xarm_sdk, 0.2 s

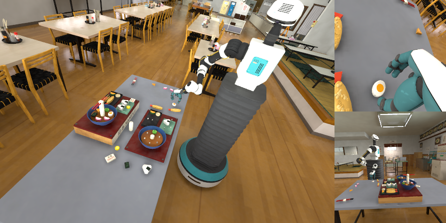R 122 -455 820, 1 0 -100, -23 -97 0, 48, tips 15 16 124, 24 78 125, 6 79 125, -10 41 66, -22 39 60. Base. Camera 1190 -120 1602, -72 -26 -64, -47 87 17
arm.set_servo_cartesian([121.6, -454.9, 820.0, -180.0, -0.6, -13.5])
arm.set_gripper_position(421)
arm.move_thumb(14.8, 15.9, 124.3)
arm.move_index(23.9, 78.1, 125.4)
arm.move_middle(6.2, 78.7, 124.9)
arm.move_ring(-10.2, 40.6, 66.4)
arm.move_little(-21.6, 38.7, 59.7)
base.move(0.0, 0.0, 0.0)

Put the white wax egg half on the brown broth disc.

arm.set_servo_cartesian([114.2, -456.0, 818.8, -180.3, -0.3, -14.4])
arm.set_gripper_position(423)
arm.move_thumb(14.9, 15.6, 124.3)
arm.move_index(23.9, 78.2, 125.3)
arm.move_middle(6.1, 78.8, 124.8)
arm.move_ring(-10.2, 40.6, 65.9)
arm.move_little(-21.1, 39.2, 59.3)
